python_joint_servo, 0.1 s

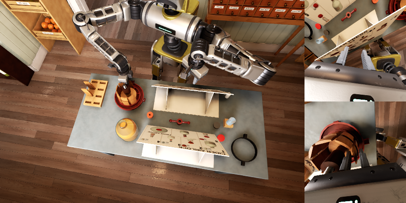R joints 99 39 -111 119 -91 73 -32, 363 -130 971, 0 0 -100, -94 -35 0, 24. L joints 108 65 -71 131 120 -111 51, 280 235 1182, 0 1 -100, -38 -93 -1, 40. Torso joints 478. Base. Camera 716 323 1922, -30 -24 -92, -50 86 -7
right.servo_j([1.733, 0.684, -1.940, 2.083, -1.591, 1.281, -0.554])
right.gripper.move(0.024)
left.servo_j([1.879, 1.131, -1.239, 2.287, 2.095, -1.930, 0.885])
left.gripper.move(0.040)
torso.move(0.478)
base.move(0.000, 0.000, 0.000)

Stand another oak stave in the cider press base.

right.servo_j([1.762, 0.696, -1.916, 2.090, -1.552, 1.310, -0.566])
